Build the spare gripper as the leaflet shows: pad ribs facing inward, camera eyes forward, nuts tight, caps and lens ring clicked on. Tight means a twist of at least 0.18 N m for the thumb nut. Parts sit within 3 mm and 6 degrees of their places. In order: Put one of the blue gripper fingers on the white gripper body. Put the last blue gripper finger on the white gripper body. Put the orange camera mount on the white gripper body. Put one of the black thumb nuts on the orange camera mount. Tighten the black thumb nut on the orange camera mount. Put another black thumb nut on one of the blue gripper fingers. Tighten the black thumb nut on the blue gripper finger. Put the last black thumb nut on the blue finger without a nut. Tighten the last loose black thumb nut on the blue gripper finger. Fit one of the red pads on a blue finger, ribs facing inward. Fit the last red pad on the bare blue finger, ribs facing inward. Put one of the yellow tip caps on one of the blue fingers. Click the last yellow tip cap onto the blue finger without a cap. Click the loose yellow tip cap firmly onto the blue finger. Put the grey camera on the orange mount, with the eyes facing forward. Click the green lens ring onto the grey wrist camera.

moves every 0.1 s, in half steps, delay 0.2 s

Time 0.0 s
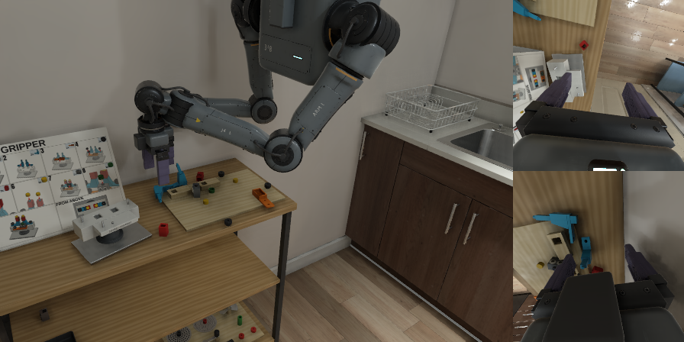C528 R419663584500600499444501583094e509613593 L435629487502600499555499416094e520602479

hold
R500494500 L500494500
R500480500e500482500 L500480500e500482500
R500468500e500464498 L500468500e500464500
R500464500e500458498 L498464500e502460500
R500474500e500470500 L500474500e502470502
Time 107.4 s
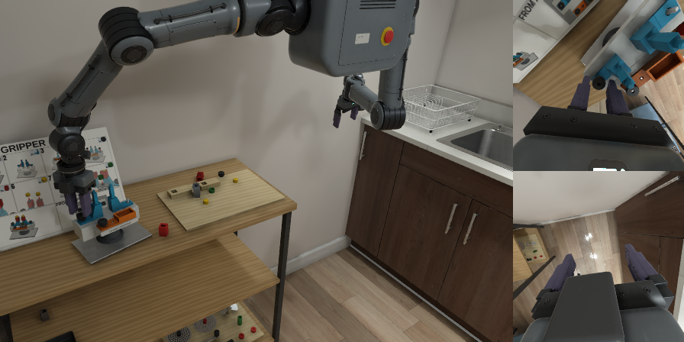C528 R606653670502595531582480554094e613606564 L380660484501600501600499496032e431535469

L500500500500386500500
L500500500500386500500
L500500500500386500500
L502500500500386500500
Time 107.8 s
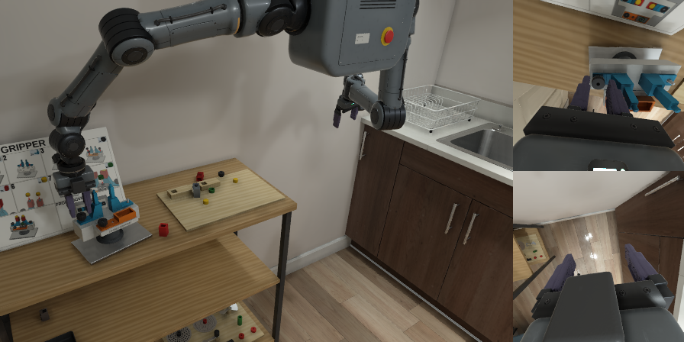C528 R606652670502595531582480554094e613606564 L380660483500600501567499574032e432536469

L502500500500386500500
L500500500500386500500e500496502
L500500500500386500500
L498500502500386500500
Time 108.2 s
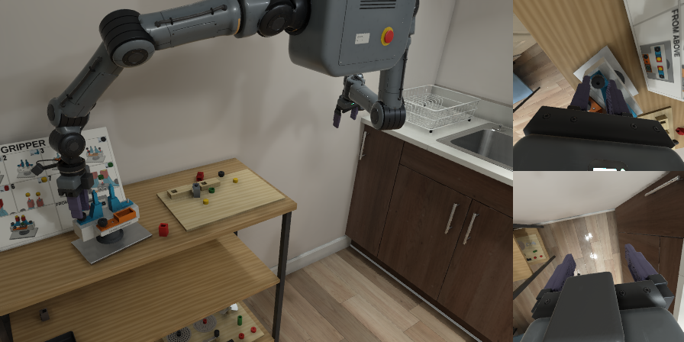C528 R606652670503595531582480554094e613606564 L382660482499600501485499599032e432536469

L500500498500386500500
L500500500500386500500
L500500500500386500500
L500500502500386500500
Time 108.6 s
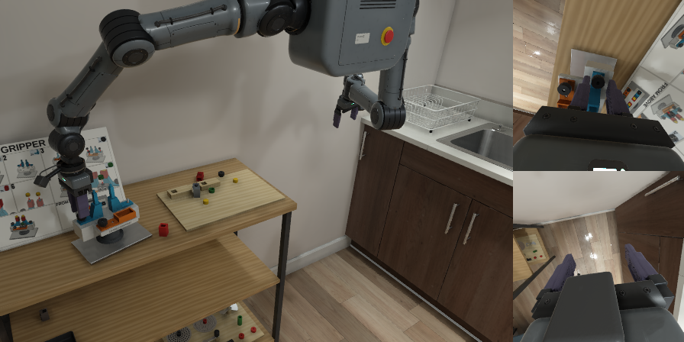C528 R606653670502595531582480554094e613606564 L382660483499600500414499551032e432537469

L500500500500386500500
L500500498500386500500
L500500498500386500500
L500500500500386500500
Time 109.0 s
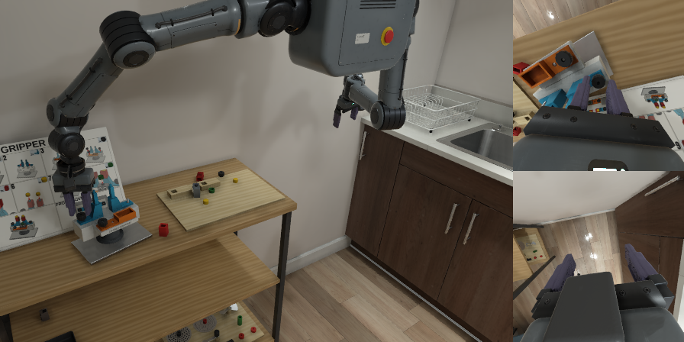C528 R606652670502595531582480554094e613606564 L382660484499600499406499466032e432537468

L500500500500386500500
L500500500500386500500
L500498500500386500500
L500498500500386500500e496498502
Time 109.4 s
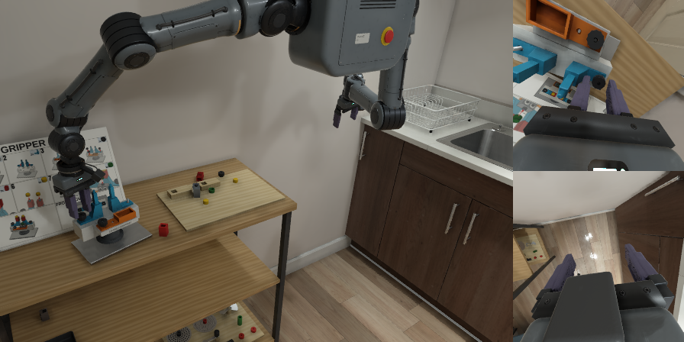C528 R606653670502595531582480554094e613606564 L381660485500600498466499406032e433538468

L500500500500390500500
L498500502500406500500
L500500500500426500500
L500500500500460500500
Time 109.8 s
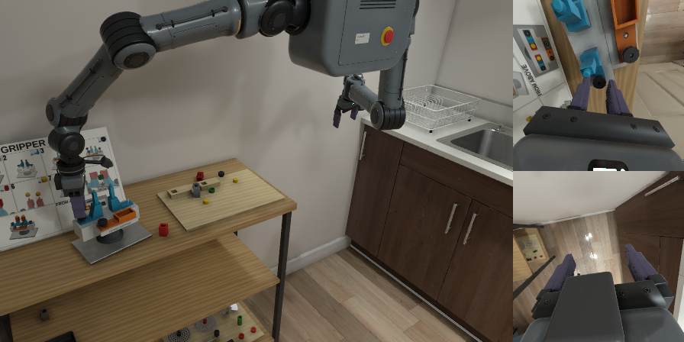C528 R606653670502595531582480554094e613606564 L380660485502600499546498411032e432538468

L500500500500488500500
L500500500
hold
hold
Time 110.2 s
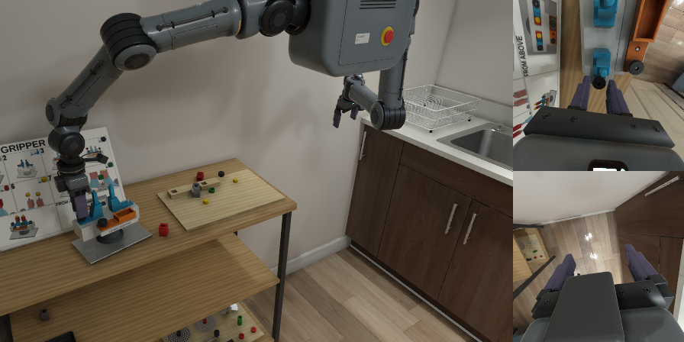C528 R606652670502595531582480554094e613606564 L380660484502600499561498421032e433538468

hold
L500510500
L500518498500500500492
L502514500
hold
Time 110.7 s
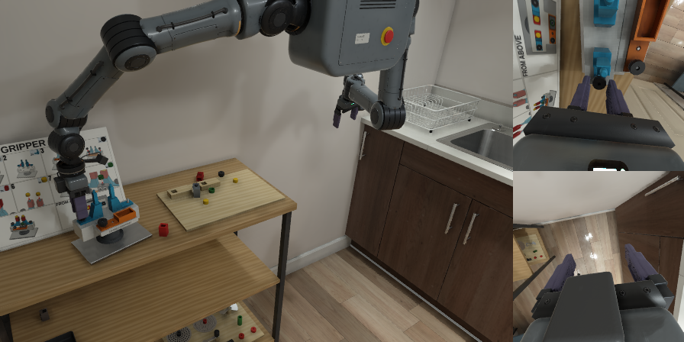C528 R606652670502595531582480554094e613606564 L380662484502600499561498421032e433540468

hold
L498500500500500502492
hold
L498500500500504500500
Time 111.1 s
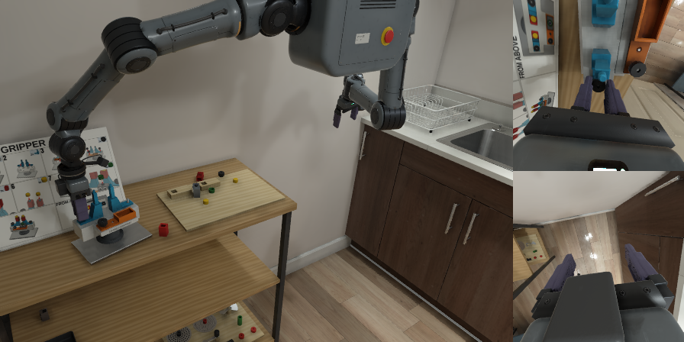C528 R606652670503595531582480554094e613606564 L381663484502600499561498421025e433540468

L498500500500528500500
L500500500500556500500
L500500500500580500500
L500500500500598500500
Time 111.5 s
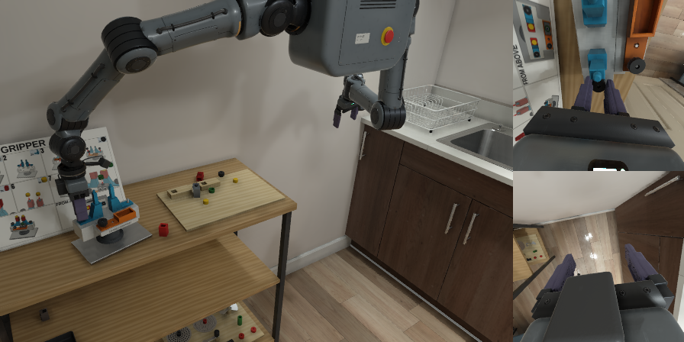C528 R606652670503595531582480554094e613606564 L381663484502600499542498409025e433540469

L498500500502606500500
L498500500502606500500
L498502500500606500500
L498502500500606500500
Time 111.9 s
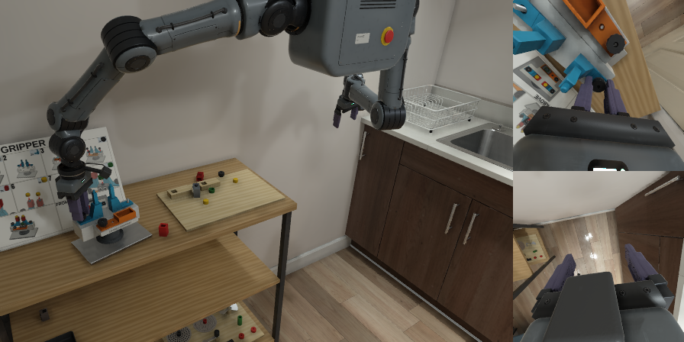C528 R606652670503595531582480554094e613606564 L381663484501600499466499406025e432539469

L500502500500606502500
L500502500500606502500
L500502502500608500500
L500500502500608500500
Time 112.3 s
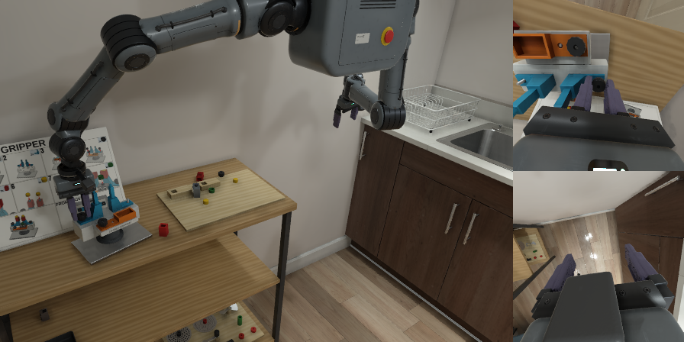C528 R606653670502595531582480554094e613606564 L382663484499600499408499461025e432539469

L500500502500606500500
L500500502500606500500
L500500500500606500500
L500500500500606500500
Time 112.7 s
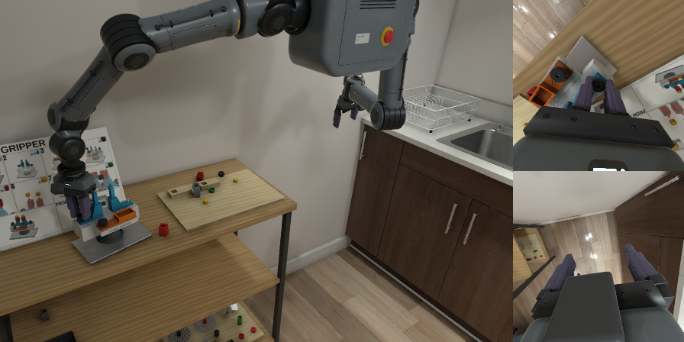C528 R606653670502595531582480554094e613606564 L382663483499600500409499542025e432539469

L500500500500608500500e496494504
L500500500500608500500
L500500500500606500500
L500500500500606500500
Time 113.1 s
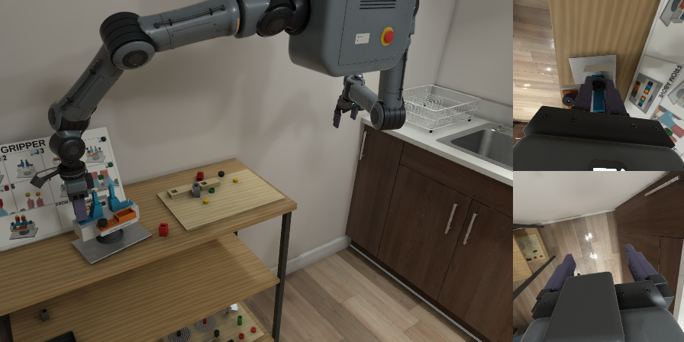C528 R606653670502595531582480554094e613606564 L381663483499600501469499595025e431538470

L500500500500606500500
L500500500500606500500
L500500500500606500500
L500500500500606500500
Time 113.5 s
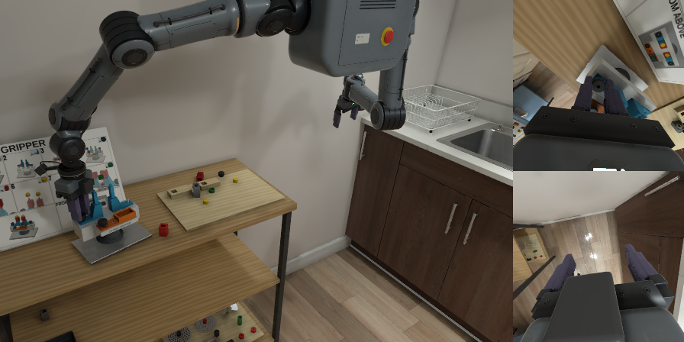C528 R606652670503595531582480554094e613606564 L381663483500600502549499587025e431537470

L500500500500608500500
L500500500500606500500
L500500498500606500500
L500500498500604500500
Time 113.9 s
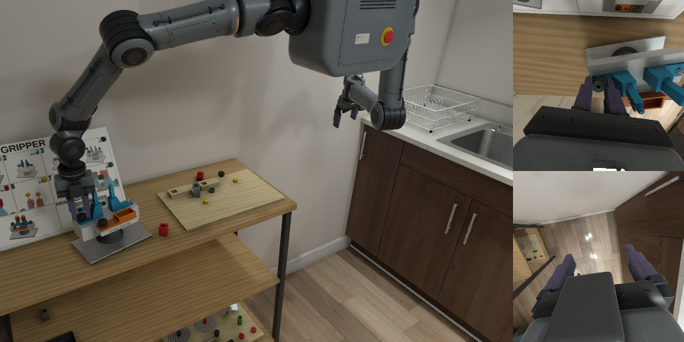C528 R606652670503595531582480554094e613606564 L380663483501600501599499514025e431537471

L500500498500588500500
L500500500500568500515
L500500500500538500507
hold
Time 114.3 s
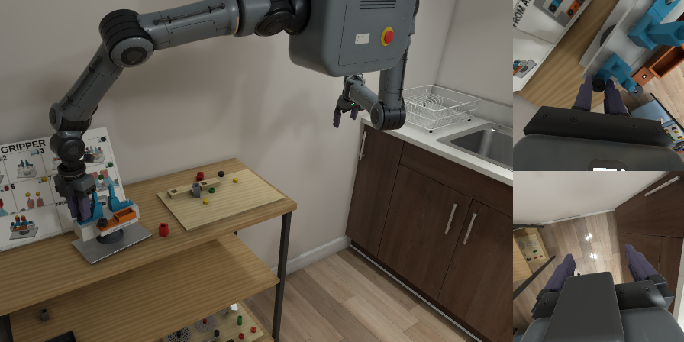C528 R606652670502595531582480554094e613606564 L380663484502600500589499455025e431537471

hold
L500500498500500500500
L500500500
hold
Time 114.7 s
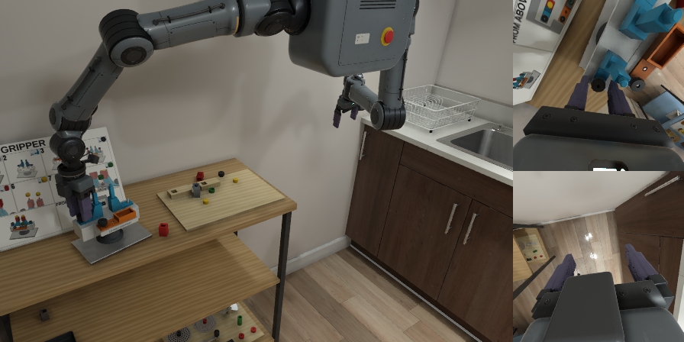C528 R606652670502595531582480554094e613606564 L380663484502600500588499453032e431537471

hold
hold
L500492500
L500486500500496500500
L498488500500470500500
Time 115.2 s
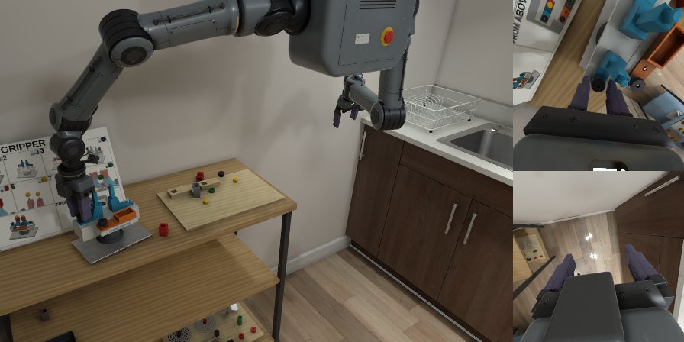C528 R606652670503595531582480554094e613606564 L380662484502600500589499453032e431536470

L500492500500440500500
L502496500500414500500
L500498500500396500500e498496502
L500500500500388500500
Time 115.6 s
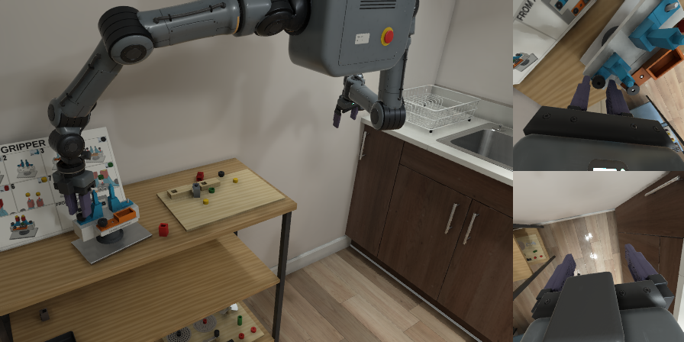C528 R606653670502595531582480554094e613606564 L380660483501600501600499494032e431535469

L498500502500386500500
L502500498500386500500
L500500500500386500500
L500500500500386500500
